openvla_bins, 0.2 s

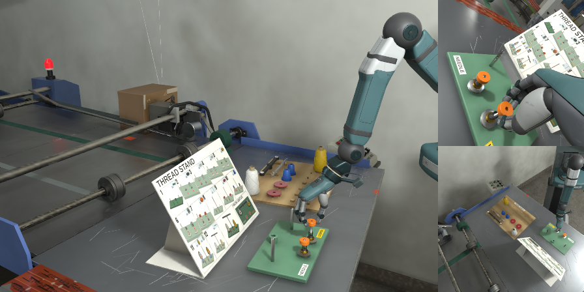R 276 222 1393, 2 95 32, -99 5 -11, 21, tips 15 28 125, 24 65 126, 6 63 125. Base. Camera 757, -2 -95 -32

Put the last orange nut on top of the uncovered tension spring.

128 128 128 128 128 128 15 128 128 128 128 128 128 128 128 128 128 128 128
